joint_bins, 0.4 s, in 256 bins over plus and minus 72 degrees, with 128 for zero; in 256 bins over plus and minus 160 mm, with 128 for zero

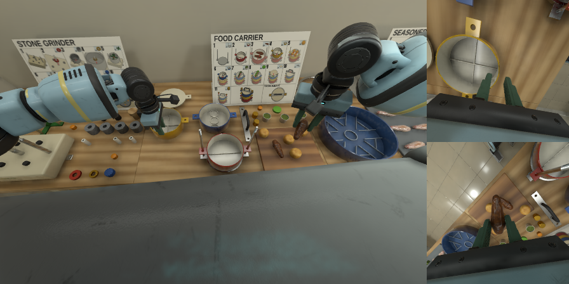R joints 91 62 -64 124 89 -109 -87, 383 -307 201, -8 -9 -99, 54 83 -12, 31. L joints 102 35 -95 96 82 -81 -30, 500 167 83, 0 0 -100, -100 4 0, 27. Torso joints 454. Base. Head -6 60. Camera 151 -7 552, 49 -5 -87, -10 -99 0

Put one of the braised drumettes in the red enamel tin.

153 118 108 124 142 134 163 60 129 128 128 129 128 128 128 63 127 128 128 128 128 128
